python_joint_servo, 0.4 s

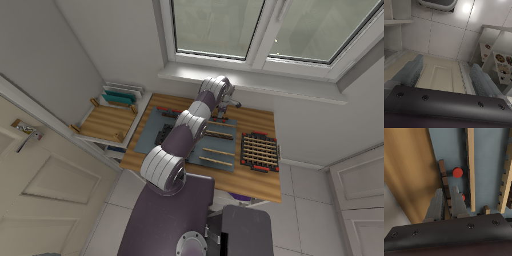R joints 111 87 -19 67 1 46 -109, -126 -692 56, 1 1 -100, 3 100 1, 18. L joints -5 15 26 112 0 26 5, 382 157 205, 0 0 -100, 0 100 0, 94. Torso joints 784. Base. Head -80 58. Camera -49 -72 845, 9 -52 -85, -98 -18 0
right.servo_j([1.929, 1.514, -0.337, 1.166, 0.011, 0.807, -1.905])
right.gripper.move(0.018)
left.servo_j([-0.092, 0.269, 0.458, 1.960, 0.003, 0.456, 0.089])
left.gripper.move(0.094)
torso.move(0.784)
base.move(0.000, 0.000, 0.000)
head.move(-1.394, 1.010)

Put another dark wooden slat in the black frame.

right.servo_j([1.927, 1.527, -0.336, 1.145, 0.005, 0.805, -1.899])
left.servo_j([-0.093, 0.269, 0.458, 1.960, 0.002, 0.456, 0.091])
